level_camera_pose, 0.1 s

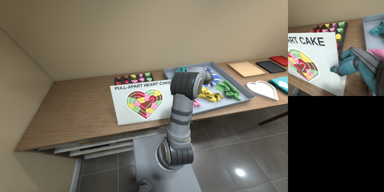R 195 514 431, -72 53 -44, -15 50 85, 0, tips 12 34 104, 16 44 105, 1 44 105. Base. Head -10 52. Camera 696, 0 79 62, 100 0 0
R549628358428553456485550585000t500500500i500500500m500500500 B500500500 E500500

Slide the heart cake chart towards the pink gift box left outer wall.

R542628356428553456485550585000t504527486i500483491m503489493
